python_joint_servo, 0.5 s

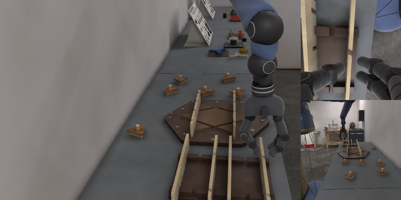R joints 95 -10 -113 94 -64 7 25, 556 295 107, -8 1 -100, -98 19 8, 20, tips 0 -22 176, 15 20 177, -15 21 178. Torso joints 833. Camera 830 1173 669, 6 -91 -40, -100 -3 -7
arm.servo_j([1.650, -0.179, -1.973, 1.641, -1.123, 0.120, 0.440])
arm.gripper.move(0.020)
arm.move_thumb(0.000, -0.022, 0.176)
arm.move_index(0.015, 0.020, 0.177)
arm.move_middle(-0.015, 0.021, 0.178)
torso.move(0.833)

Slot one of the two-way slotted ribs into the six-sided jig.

arm.servo_j([1.627, -0.200, -1.984, 1.611, -1.112, 0.100, 0.436])
arm.move_middle(-0.015, 0.020, 0.178)
